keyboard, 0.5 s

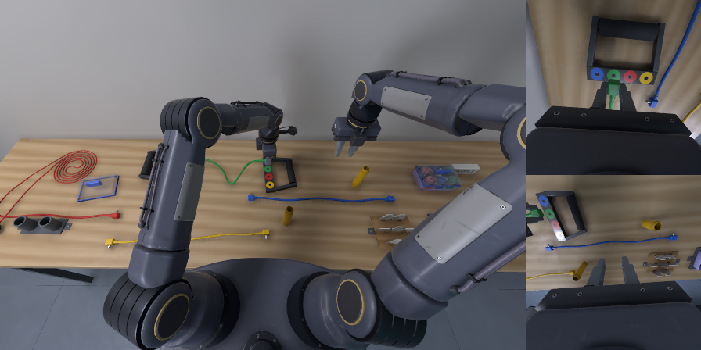R 249 521 425, 0 100 0, 100 0 -1, 30. L 19 695 530, 0 100 0, 9 0 -100, 21. Base. Camera 784, 0 84 55, 100 0 0

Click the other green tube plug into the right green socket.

L> d1 f33 x21
